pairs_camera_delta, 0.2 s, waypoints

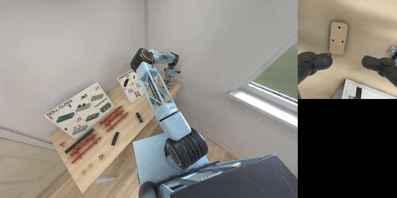R 221 -208 1179, -1 62 78, -32 74 -59, 45, tips 0 -35 158, 30 125 157, 0 33 160, -30 125 157. Base. Camera 907, 0 -59 -81

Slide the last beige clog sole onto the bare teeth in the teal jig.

position x=+8 y=-2 z=+13 rotation rx=+0.4 ry=+2.8 rz=+3.9 grip=-1 thumb thumb_x=+0 thumb_y=+0 thumb_z=+0 index index_x=+0 index_y=+0 index_z=+0 middle middle_x=+0 middle_y=+0 middle_z=+0 ring ring_x=+0 ring_y=+0 ring_z=+0
